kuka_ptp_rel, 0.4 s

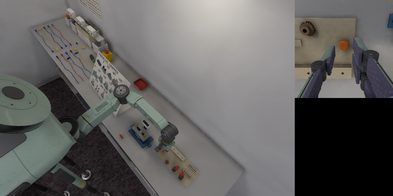R joints -3 99 87 99 81 92 90, 578 -380 57, 0 0 -100, 11 99 0, 27. Torso joints 610. Base. Camera 215 -531 1094, 45 39 -81, 68 -73 3

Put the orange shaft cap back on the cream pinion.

PTP_REL {A1 -0.01, A2 -1.82, A3 2.22, A4 0.58, A5 2.14, A6 -1.96, A7 -0.25}
GRIP(26.3)
